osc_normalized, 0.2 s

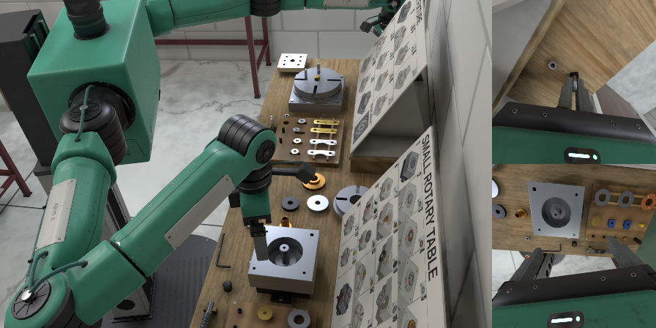R 378 -422 202, 0 0 -100, 0 -100 0, 110. L 816 362 33, 0 0 -100, -26 97 0, 7. Base. Camera 410 -1024 906, -5 74 -67, 99 -4 -12

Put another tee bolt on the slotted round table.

[0.000, 0.000, 0.000, 0.000, 0.000, 0.000, -1.00, 0.000, 0.000, 0.000, 0.000, 0.000, 0.000, 1.00, 0.000, 0.000, 0.000]
